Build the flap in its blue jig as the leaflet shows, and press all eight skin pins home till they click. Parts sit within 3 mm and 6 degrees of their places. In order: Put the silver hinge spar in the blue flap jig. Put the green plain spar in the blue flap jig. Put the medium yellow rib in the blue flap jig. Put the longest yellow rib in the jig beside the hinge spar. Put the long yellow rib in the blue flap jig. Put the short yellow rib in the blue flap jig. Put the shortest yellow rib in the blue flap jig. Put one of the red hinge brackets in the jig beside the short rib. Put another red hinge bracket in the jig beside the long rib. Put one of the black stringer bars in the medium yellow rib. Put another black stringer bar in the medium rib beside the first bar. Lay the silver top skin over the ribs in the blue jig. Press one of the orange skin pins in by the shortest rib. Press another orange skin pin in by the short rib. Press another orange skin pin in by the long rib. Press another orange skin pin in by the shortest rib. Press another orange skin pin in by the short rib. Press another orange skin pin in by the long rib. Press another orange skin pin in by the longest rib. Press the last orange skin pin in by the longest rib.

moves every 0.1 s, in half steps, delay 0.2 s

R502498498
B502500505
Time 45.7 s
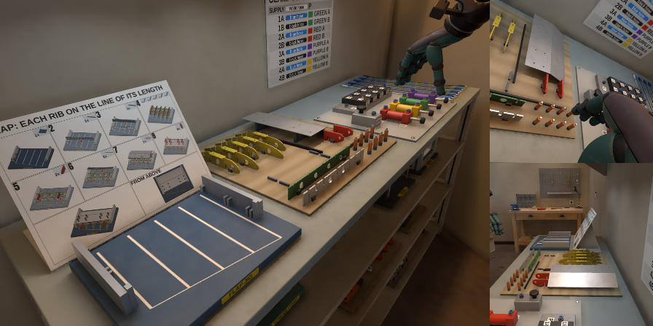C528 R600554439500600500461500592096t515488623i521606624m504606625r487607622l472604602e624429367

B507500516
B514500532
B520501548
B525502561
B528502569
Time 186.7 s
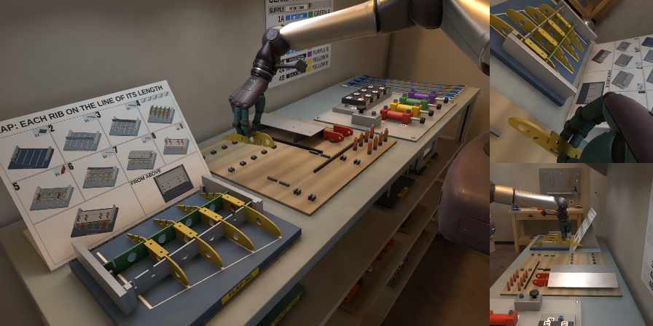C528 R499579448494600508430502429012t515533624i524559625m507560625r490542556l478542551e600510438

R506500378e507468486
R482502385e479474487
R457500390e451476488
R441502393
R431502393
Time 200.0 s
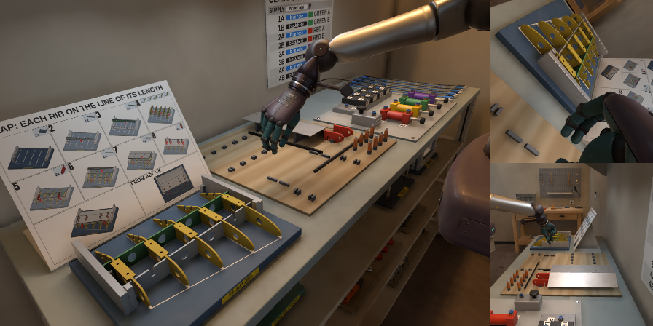C528 R518585436479596518431498428024t515527625i524567625m506567625r490540566l479539560e629513435

R593504602
R595502599
R597502601
R597500603e532528490
R595500605
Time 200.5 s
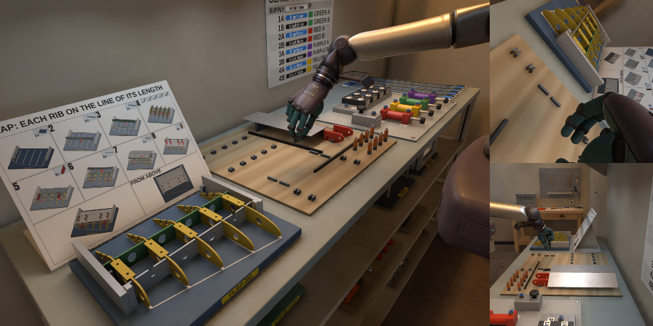C528 R536586456479596518431498428024t515527625i524567625m506567625r490540566l479539560e642520432

R589502602
R583508596
R572516585
R560524571
R549530558
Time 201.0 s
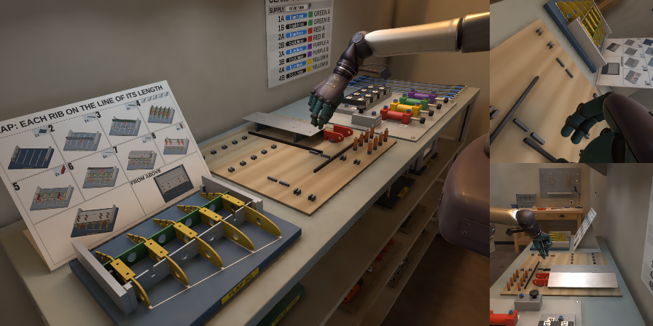C528 R554587476478596518431498428024t515527625i524567625m506567625r490540566l479539560e646525431

R538532548
R532528538e488526507
R525522529e490524506
R517514517
R508506508500500500500
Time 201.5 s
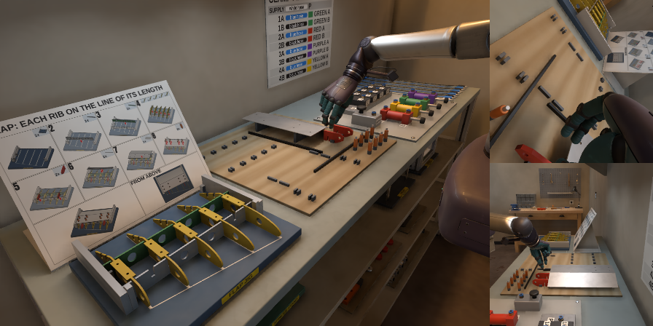C528 R564592488479596518431498428024t515527625i524567625m506567625r490540566l479539560e644529432

hold
hold
hold
hold
hold
hold
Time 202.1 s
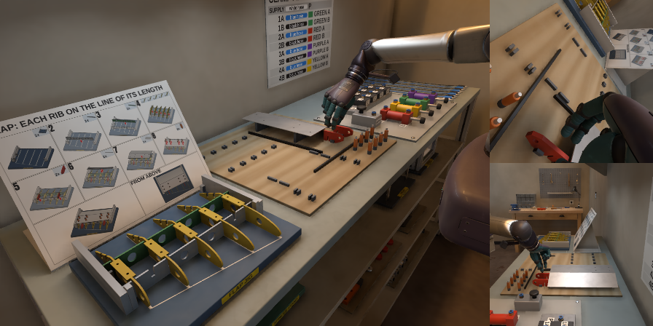C528 R566594491479596518431498428024t515527625i524567625m506567625r490540566l479539560e643531433

R498498496
hold
hold
R500498496
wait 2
R500504496
R500508494
R500516492
R500520492
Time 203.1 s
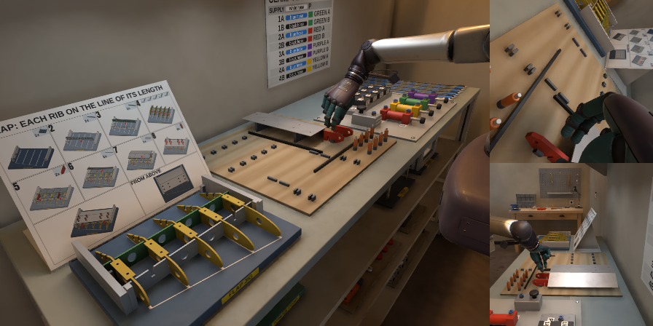C528 R566594490479596518431498428024t515527625i524567625m506567625r490540566l479539560e643531433

R500526492
R500528492
R500526494
R500524496
R500518496
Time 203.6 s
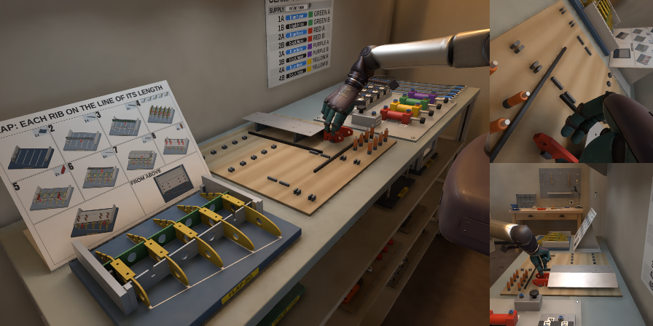C528 R565599489479596518431498428024t515527625i524567625m506567625r490540566l479539560e644533433

R500514496
R500508496
hold
hold
hold
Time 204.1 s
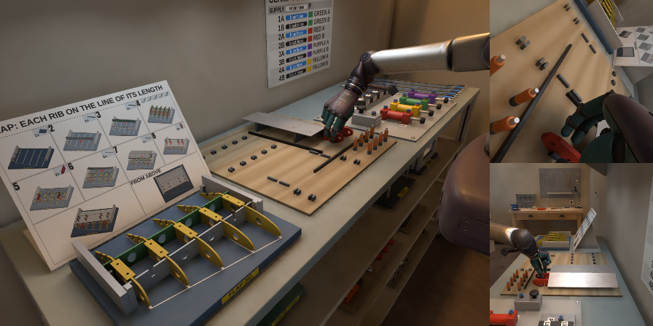C528 R565602489479596518431498428024t515527625i524567625m506567625r490540566l479539560e643535433

R502496498t500501500
R504496496t501506499i499498500m500497499r500500499l500500499
Rt500505500i500495500m500495500r500500501
Rt500504500i500495500
Rt500503500i500495500m500496500
Rt500504500i500495500m500495500
Rt500504500i500495500m500495500
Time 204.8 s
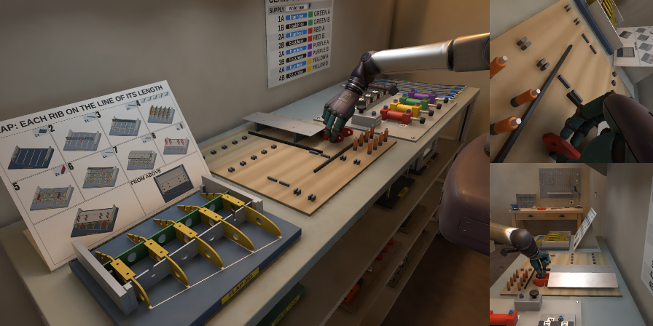C528 R566602489479596518431498428015t515532624i524562625m506563625r490540566l479539559e644535433

Rt500504500i500495500m500495500r500500499
Rt500504500i500495500m500495500
Rt500502500i500494500m500495500
Rt500503499i499498499m500499499
Rt501508497i499498498m500498498r500500499l500501499
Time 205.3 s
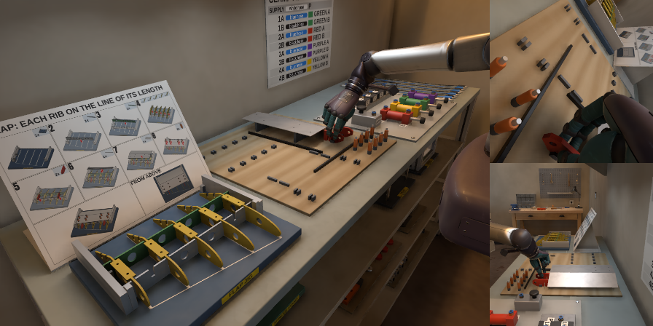C528 R566602489479596518431498428004t515537625i524556626m506556626r490540566l479539559e644535433

Rt501513495i498496497m499497497r500500497l501500497
R500498498m499495498l501500497
Ri499494498r500500497l501500497
Rt501510497r500500497
Rr500500497l500500498
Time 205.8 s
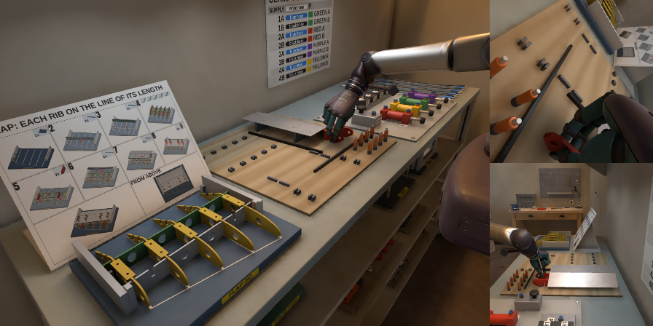C528 R566602489479596518431498428002t515539624i523555625m506556625r490540563l479539557e644535433

Rm500495497r500500497l500500498
hold
Rr500501497l500501498
hold
R504496494
